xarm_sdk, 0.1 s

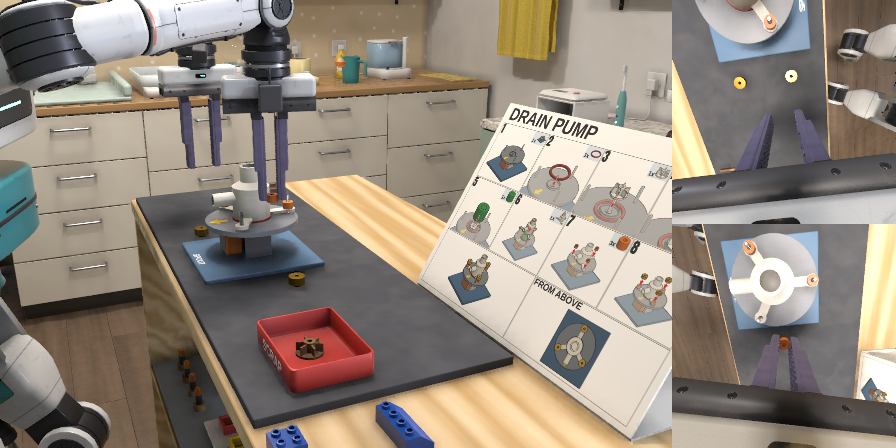R 560 -120 146, 0 0 -100, 99 12 0, 15. L 426 126 137, 0 0 -100, -93 -36 0, 34. Camera 613 -1081 416, 4 95 -32, 100 -4 0
right.set_servo_cartesian([560.4, -119.9, 146.0, 179.9, -0.1, 97.0])
right.set_gripper_position(100)
left.set_servo_cartesian([425.6, 126.1, 136.7, 180.0, 0.1, -68.9])
left.set_gripper_position(227)

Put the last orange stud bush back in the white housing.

right.set_servo_cartesian([538.7, -113.5, 150.0, 179.9, 0.0, 93.8])
right.set_gripper_position(75)
left.set_servo_cartesian([425.7, 126.0, 136.8, 180.0, 0.1, -68.9])
